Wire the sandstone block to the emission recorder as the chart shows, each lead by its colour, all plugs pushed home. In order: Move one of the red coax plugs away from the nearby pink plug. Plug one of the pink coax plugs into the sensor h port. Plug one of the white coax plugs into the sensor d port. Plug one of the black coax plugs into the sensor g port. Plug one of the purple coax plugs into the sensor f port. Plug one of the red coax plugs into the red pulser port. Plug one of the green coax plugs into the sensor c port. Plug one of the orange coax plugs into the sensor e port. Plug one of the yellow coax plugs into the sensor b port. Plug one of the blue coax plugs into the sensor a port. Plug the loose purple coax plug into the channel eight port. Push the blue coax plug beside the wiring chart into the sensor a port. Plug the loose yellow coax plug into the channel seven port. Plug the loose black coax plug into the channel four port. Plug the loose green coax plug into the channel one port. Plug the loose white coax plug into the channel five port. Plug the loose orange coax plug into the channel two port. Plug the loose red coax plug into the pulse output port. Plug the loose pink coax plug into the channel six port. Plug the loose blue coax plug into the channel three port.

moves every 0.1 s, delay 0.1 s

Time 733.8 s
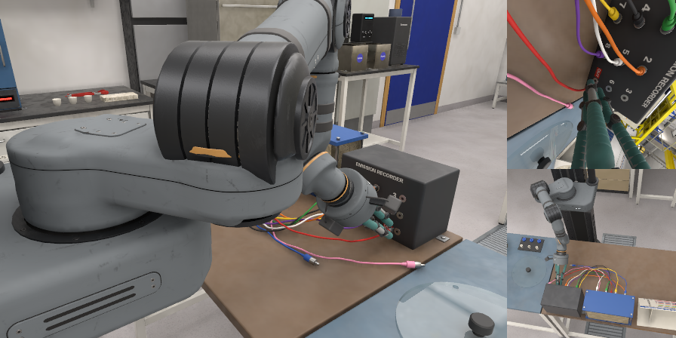C522 R573610424564564542479462590016e523503387

R501506500
hold
hold
hold
R501500501
R503500502500499501500
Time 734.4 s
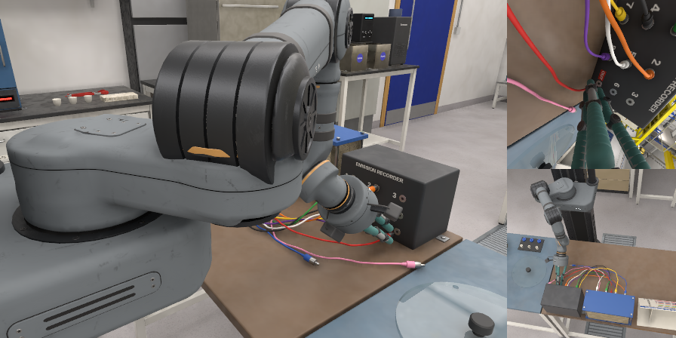C522 R574611424564564542479462590016e524505387

R504499503
R505499502
R505500503
R506500503
R507500504
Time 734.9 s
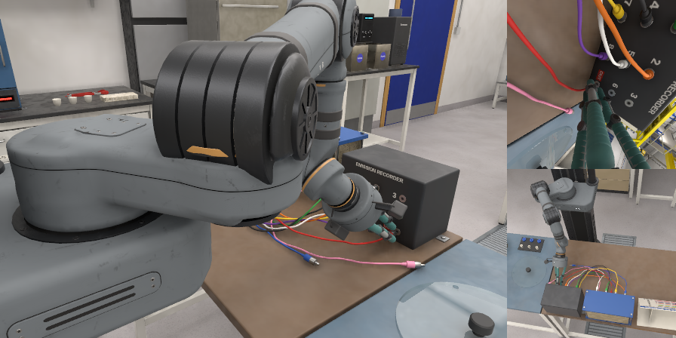C522 R576611426563565543479462590016e526504386

R509500505
R511500507
R513500508
R512500508
R509499506
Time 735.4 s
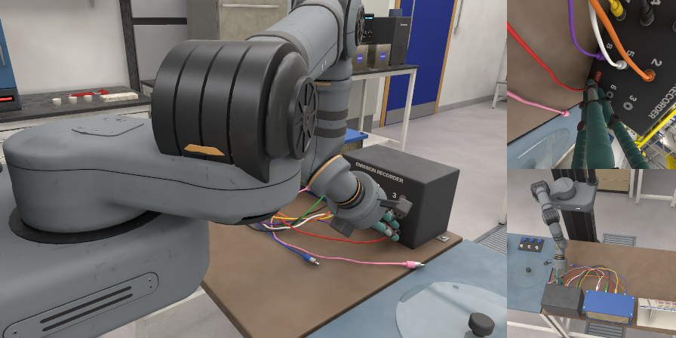C522 R578611427562566542479463590016e528504386

R505499503
R501499500
R500499499
hold
hold
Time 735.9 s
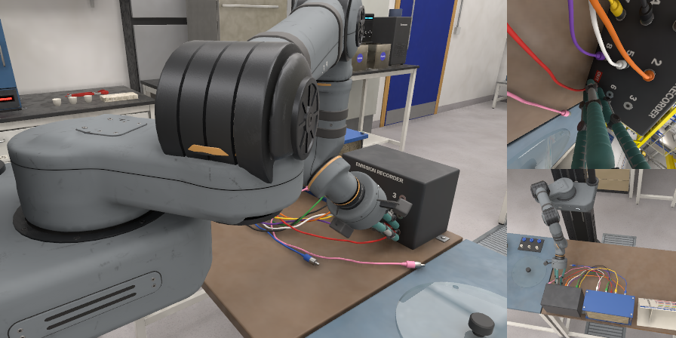C522 R578611427563565543478462590016e527504386

R500499499500500500515
R500499499500500500512e494503489
R500500499
Re494504492
Re495503493
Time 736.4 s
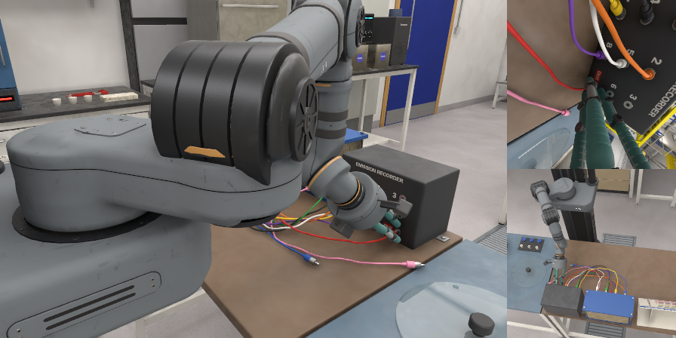C522 R578611427563565543478462590028e527505385

hold
R499498500500500500500
R496494498
R491485494500502500500
R486474489500504500500
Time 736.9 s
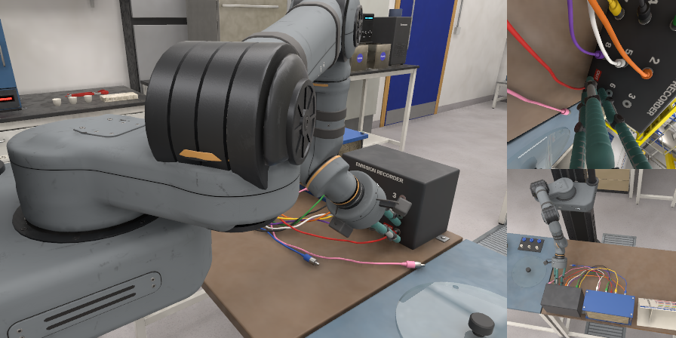C522 R577609426563565542479462590029e525502383

R485465487500510500500
R487461487500517500500
R488460488499522499500
R489462487499524499500
R485474484499525500500
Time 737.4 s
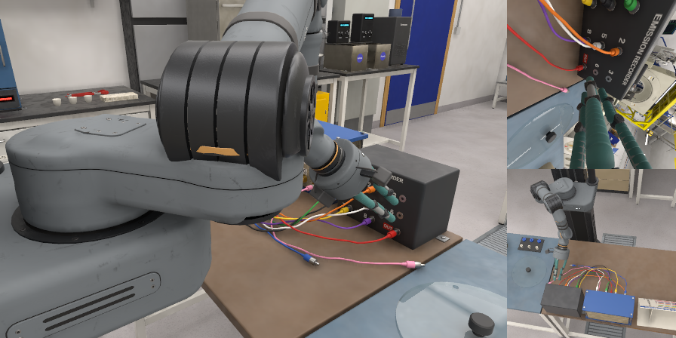C522 R570589419572565525503462592029e512482387

R480492479499525500500
R482510480499523499500
R491521487499520499500
R499523493500515500500
R502517497500507500500
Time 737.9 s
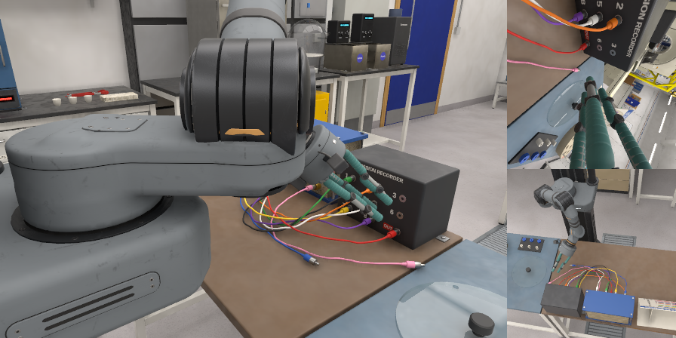C522 R563590411576565494538462584029e506487400

R502509498500502500500
hold
hold
hold
R500501500
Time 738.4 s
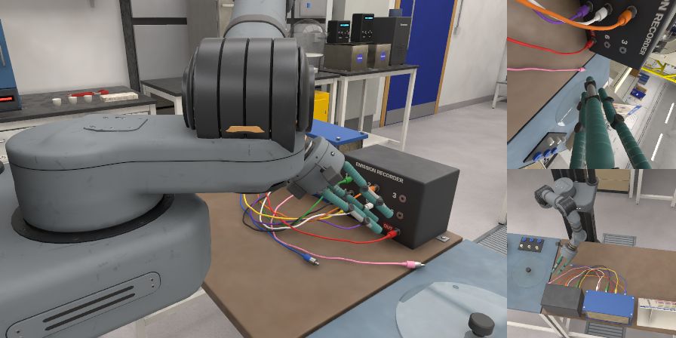C522 R563594410576565492542462582029e506489401

R502501499
R506501499
R513501498
R521503496
R527505495
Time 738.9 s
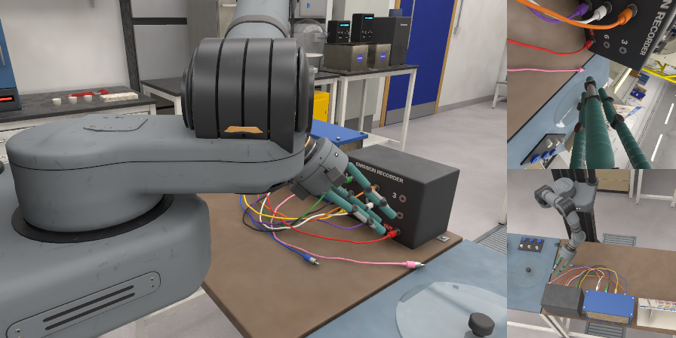C522 R567594409576565491542462583029e510490400

R530508496
R527513497
R521520497
R514526498500500499500
R505530500
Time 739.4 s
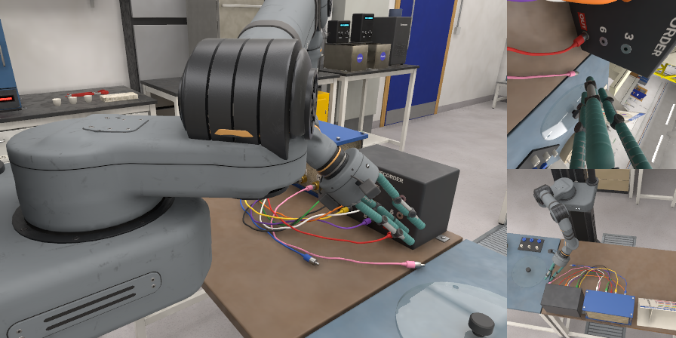C522 R581603407576564491542462582029e521499399

R499529501
R497524500
R498518499
R499512500
R500507500500500501472e501507496
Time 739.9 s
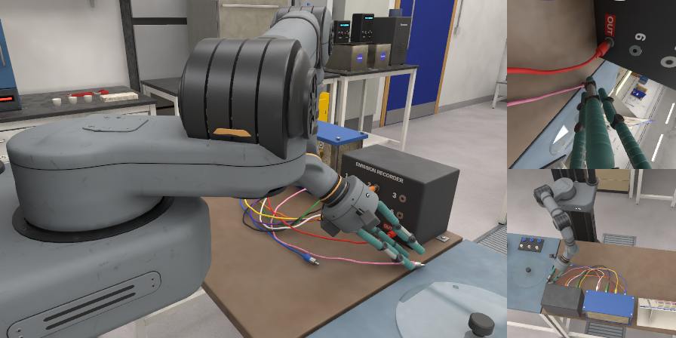C522 R581615407576564491542462582029e521510402

R500504501e500504495
Re500503498
hold
hold
hold
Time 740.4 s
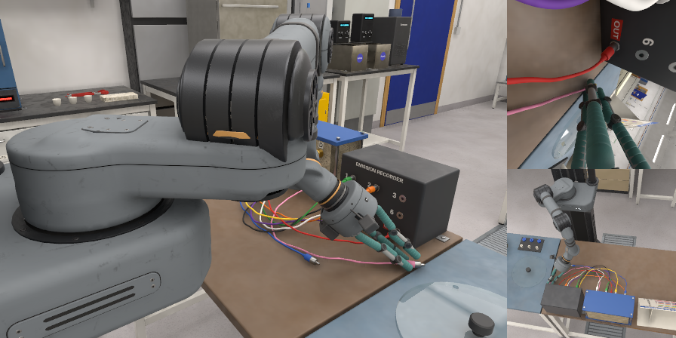C522 R581616408576564491542462582017e521511401

hold
hold
hold
R499494500500500500500
R498485501500499500500
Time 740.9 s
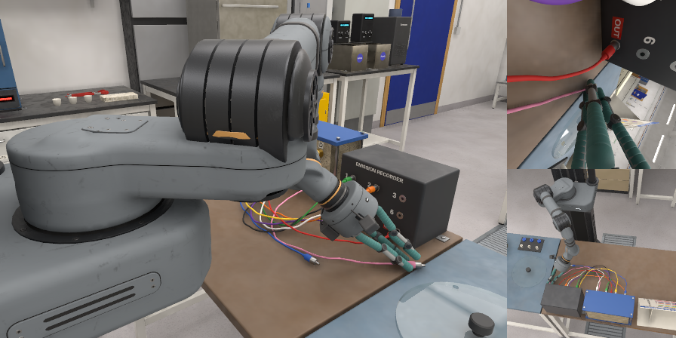C522 R581616408576564491542462582016e521510400

R496472504500494500500
R495460506500488500500
R494452508500481500500
R494451511500476500500
R490455518500474500500
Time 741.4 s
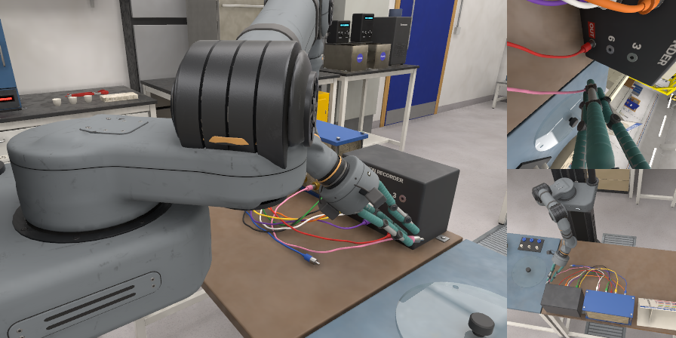C522 R578597411576565508523462590016e518490387

R487463524500473500500
R489491527500475499500
R493519525500478500500
R498534518501485500500
R501534509501492500500
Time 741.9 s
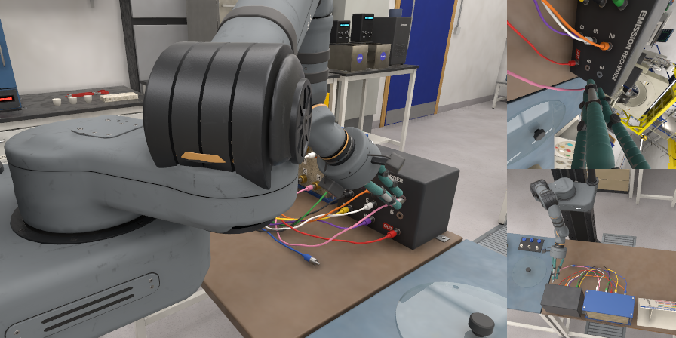C522 R573591422566565539483463591016e520488378

R501524504
R501514502
R501507501500499501500
hold
hold
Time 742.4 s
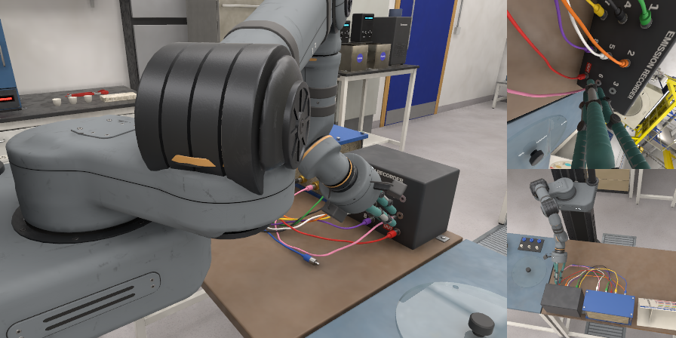C522 R574600424563565543479462590016e522495380

hold
hold
R503500502
R505500504
R506501505
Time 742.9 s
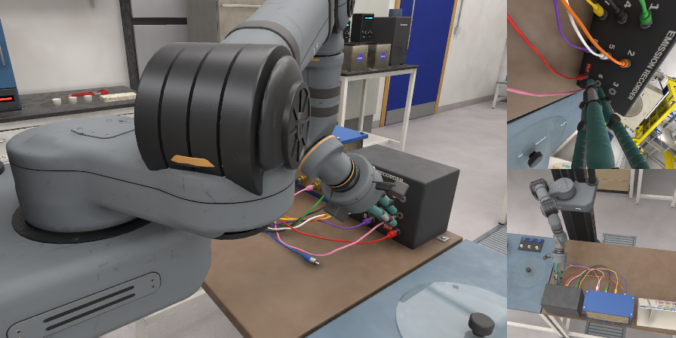C522 R575600425563565543479462590016e523495380

R507500505
R508500505
R509499505
R511499506
R512500508
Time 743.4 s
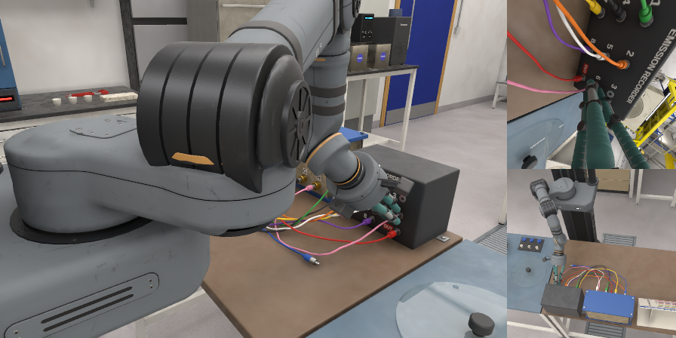C522 R578600427562566542479462590016e525495380

R511500507
hold
R504499503
R500499500
R499499499
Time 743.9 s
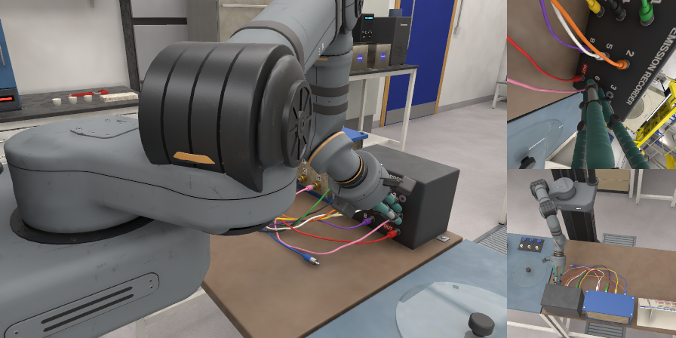C522 R578600427563565542479462590016e525495380

hold
hold
R499499499500501500514
R499499499500501500512
hold
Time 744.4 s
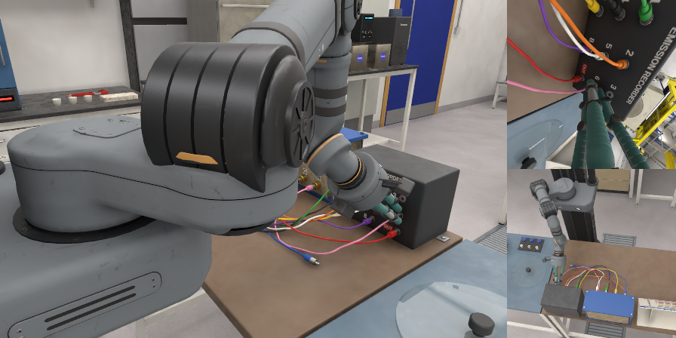C522 R578600427563565542479462590021e524495381

hold
R500500501
hold
R498498500
R495495498
R490490495500501500500
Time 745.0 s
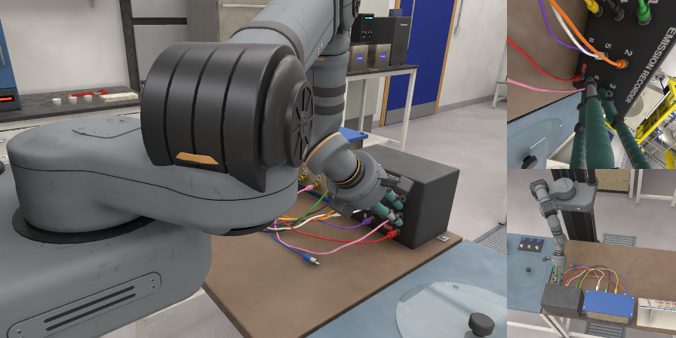C522 R576599426563565542479462590029e523494380

R485483492500503500500
R479480493500509499500
R474480497500516499500
R470482500499521500500
R469483501499525500500
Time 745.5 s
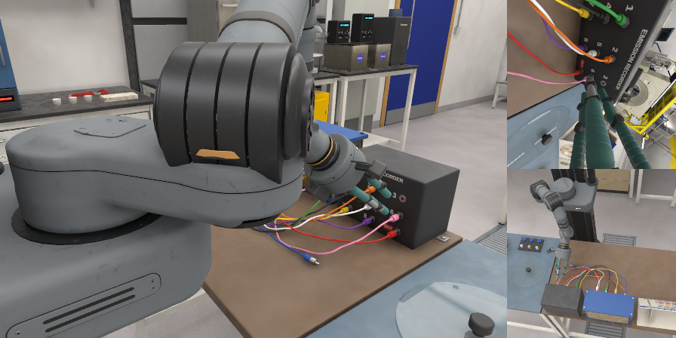C522 R565589424571564529498461592029e510485387

R467486501499526500500
R465490501499526500500
R465495503500526500500
R465499504500526500500
R465504503499526500500
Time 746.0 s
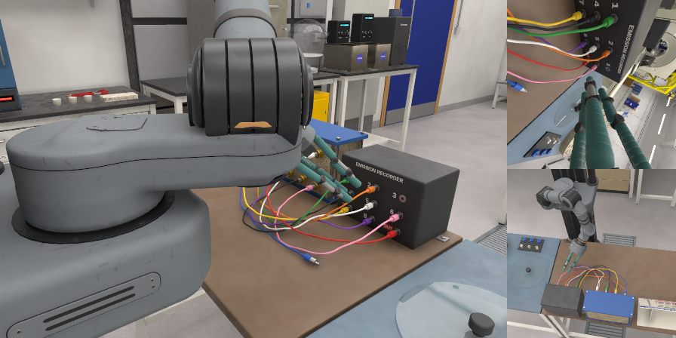C522 R547584425576565494540461583029e494483405

R465508502499526500500
R466511503499526500500
R467513504500525500500
R468516503500525500500
R469517502500525500500
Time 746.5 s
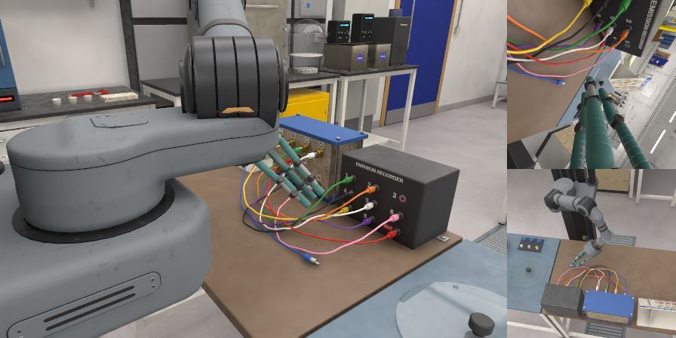C522 R529590426565564459574462556029e486495423

R472518501500522500500
R480518500500518500500
R489515498501512500500
R497510498501505500500
R501506498
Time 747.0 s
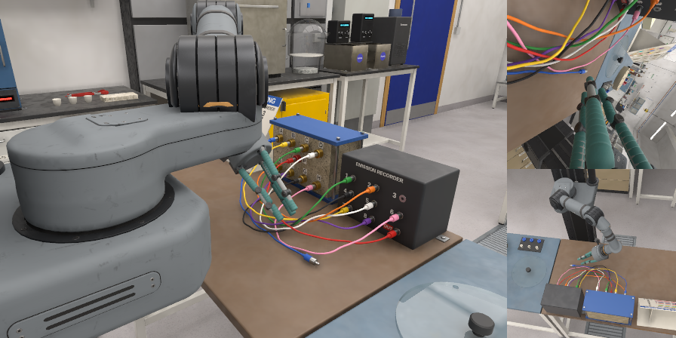C522 R519599426551564442586461533029e485506431

hold
hold
hold
R503500496
R506501492
R511503485
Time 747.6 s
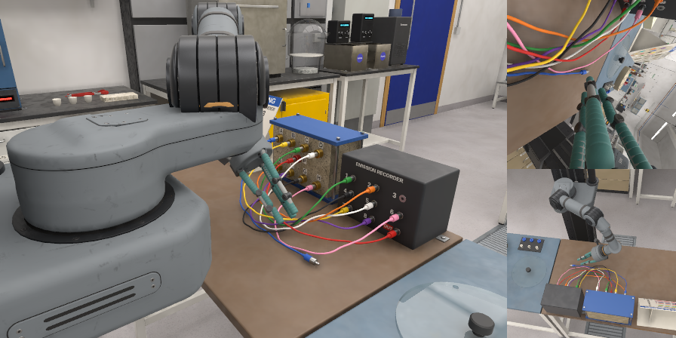C522 R520599425551564442586461533029e486505430

R516505480
R518509477
R517513479500500501500
R511520486
R505526494
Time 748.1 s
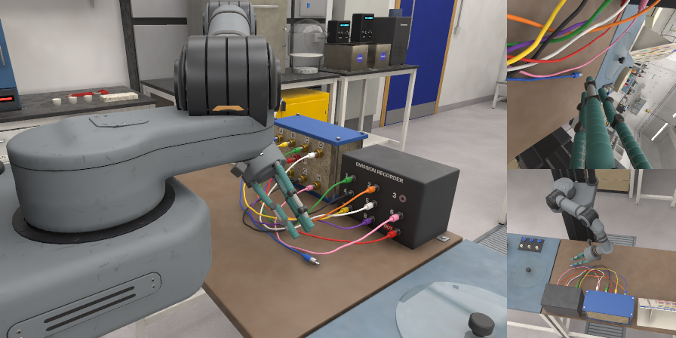C522 R529604414551564443586462533029e493507426

R501526499e502524500
R499522502
R499515501
R499509501501500500472
R499505501
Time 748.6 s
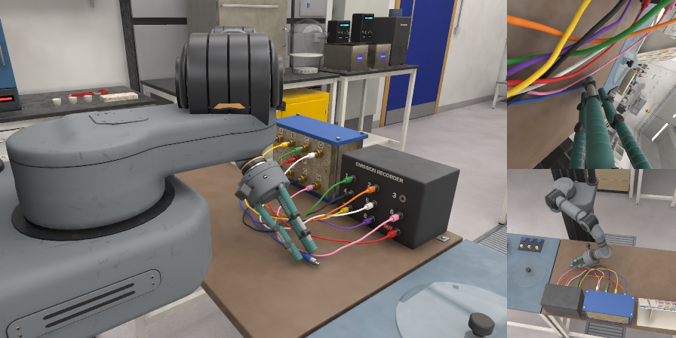C522 R529615414551564442586461533028e493517427

R499505500
hold
hold
hold
hold
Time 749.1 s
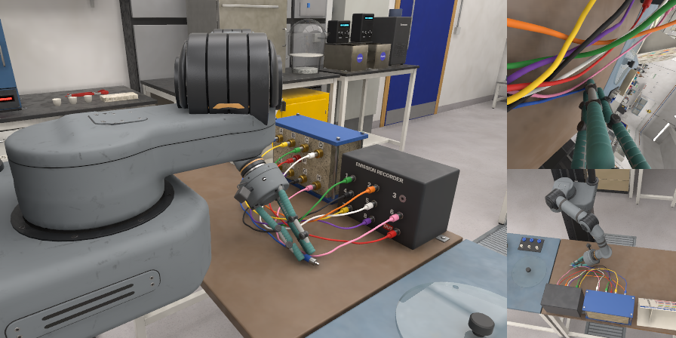C522 R529616414551564443586461533017e492517428

hold
hold
R500503499
hold
R501500499
R502495500
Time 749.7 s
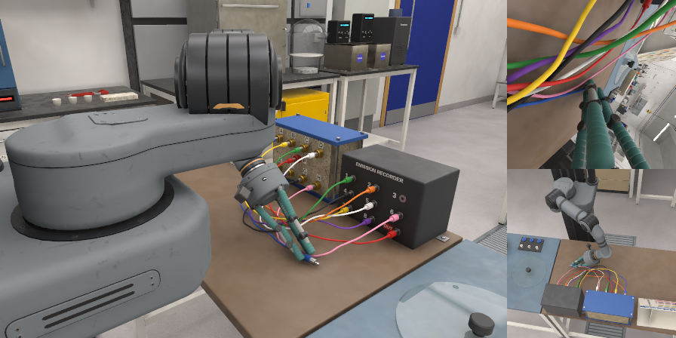C522 R529616414551564443586461533016e492517427

R504486500500497501500
R506477500500493501500
R507472500500486500500
R508472501499480499500
R509472502499476499500
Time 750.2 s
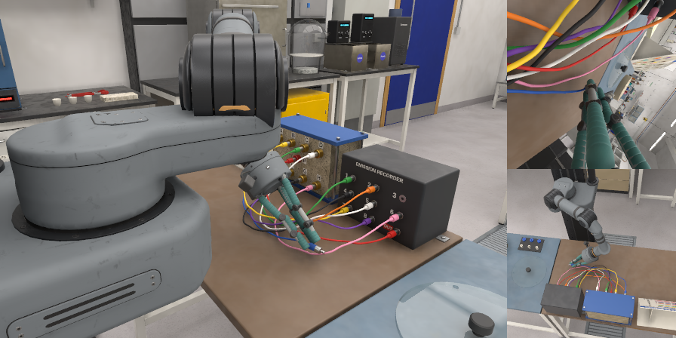C522 R532606415558565452580462546016e490503422

R510472503499475500500
R513473502500476500500
R517475502500476499500
R521480503500476499500
R525485504499475500500
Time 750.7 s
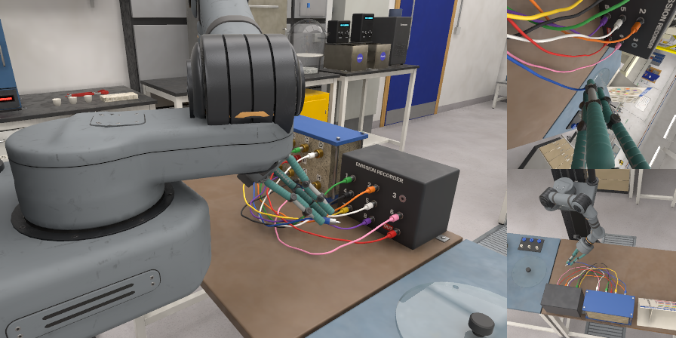C522 R539591416574565483551462577016e489487407

R528489504500475500500
R529492504500475500500
R530496504500476499500
R531498505500475500500
R530500506501475500500
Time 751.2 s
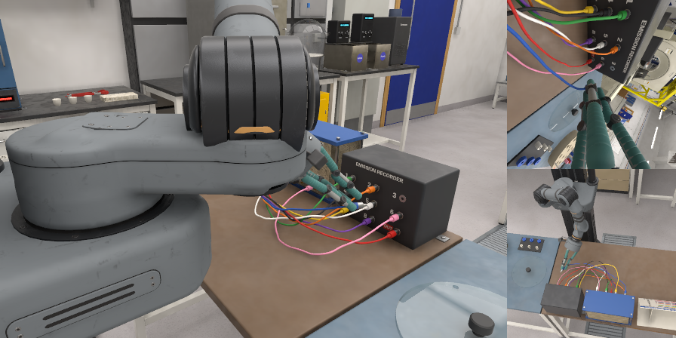C522 R554587418574565517511462592016e502481390

R529502506501476500500
R528504506501480500500
R528505508501485500500
R524505509501491500500
R521506508
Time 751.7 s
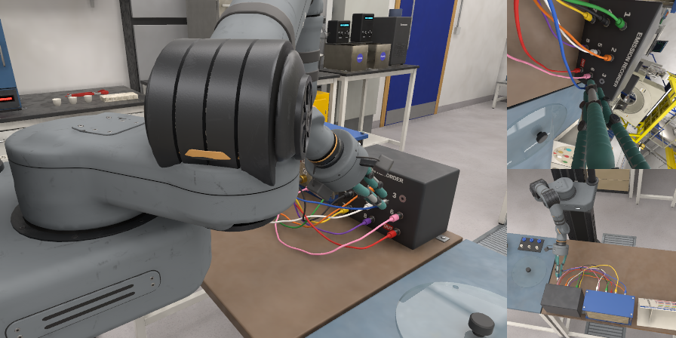C522 R569589422563565542479462590014e519484377

R515504507
R508503505
R504501502
hold
hold
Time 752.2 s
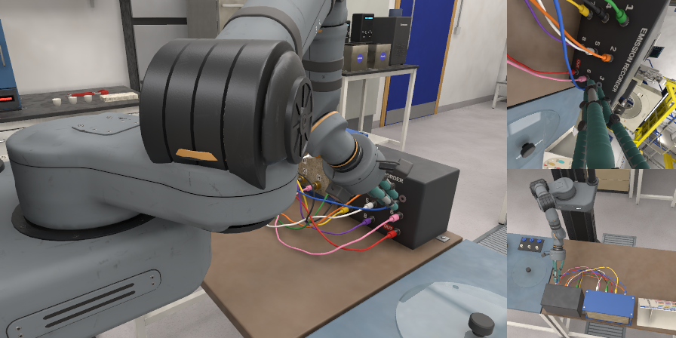C522 R574591425562565544477461589014e522486377

hold
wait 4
R502498501
R504496502500500499500
R507497504
R508499505
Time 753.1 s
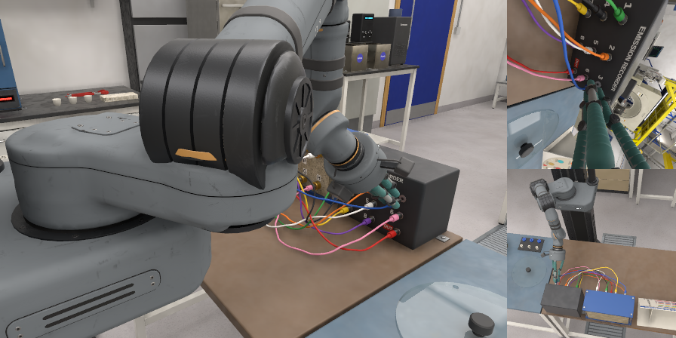C522 R575589425563565544477462589014e523485377

R508500506
R508500506
R511500508
R513500509
R511500507
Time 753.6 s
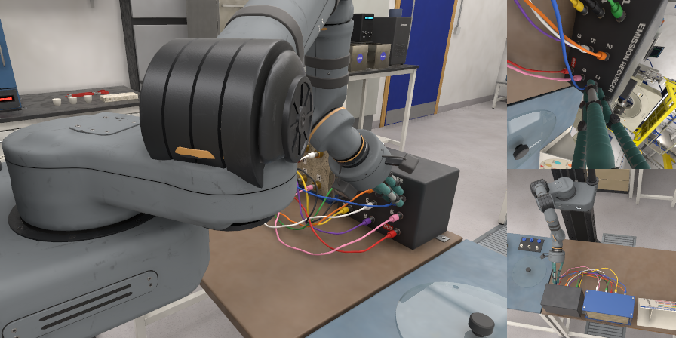C522 R578589427562566543478462590015e525485378

hold
R506500503
R501500500
R500500499
hold
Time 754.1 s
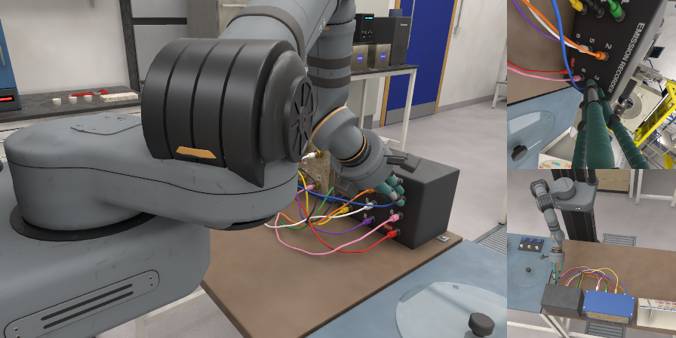C522 R578589427562565544477462589015e524486377

hold
R500500499500500500514
R500500499500500500513
R500500500
hold
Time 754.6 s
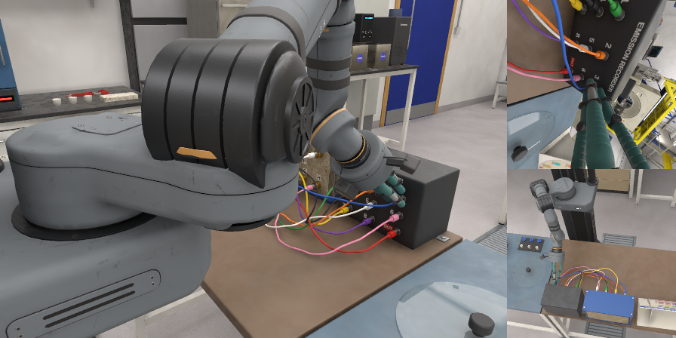C522 R578589427563565544477461589027e524486377

R497496499
R493490496
R486479490
R479466484
R474457480500500500540
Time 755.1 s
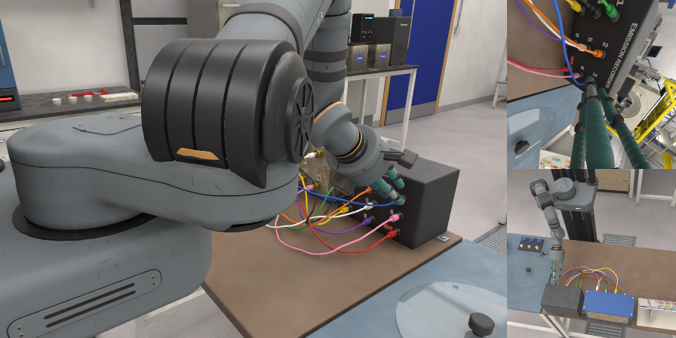C522 R573583424563564544477461589028e519477372

R471455478499500500540
R470461478499500500540e473463468
R471472480500500500540e474475468
R476482482500501500540e478487474
R482490487499501500533e484492483
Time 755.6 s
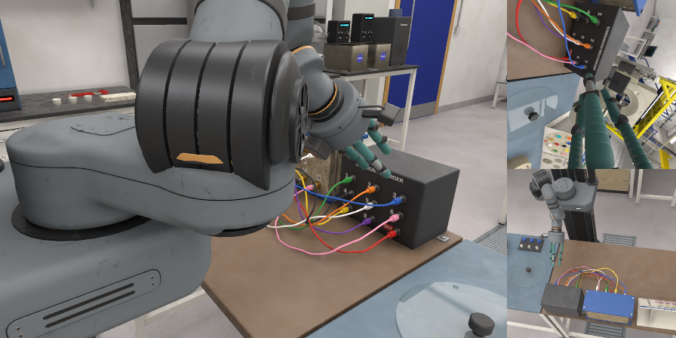C522 R558563412563564544477461589052e506461356

R489496494499500500500
hold
hold
hold
hold
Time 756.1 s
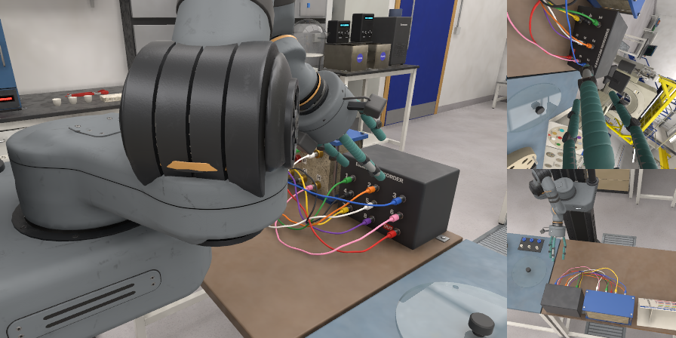C522 R554561410563564544477462590080e503460354

hold
hold
R499500501
hold
hold
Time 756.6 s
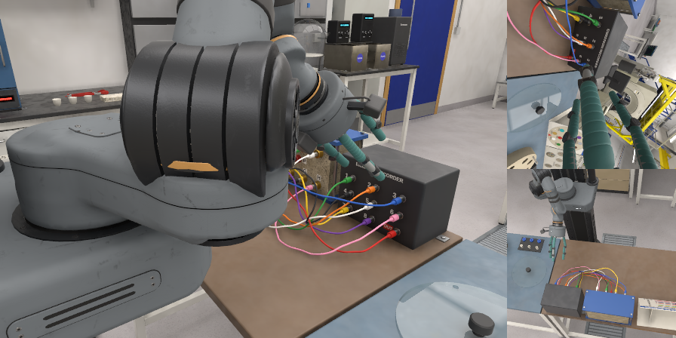C522 R554561410563564544477462590080e503460354

hold
hold
hold
hold
hold
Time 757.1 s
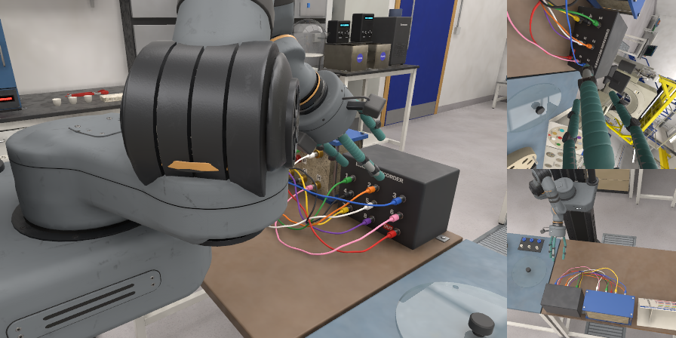C522 R554561410563564544477462590080e503460354

hold
hold
hold
hold
hold
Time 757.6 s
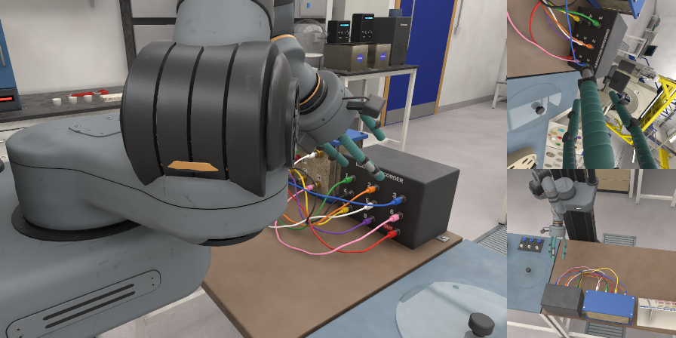C522 R554561410563564544477462590080e503460354

done
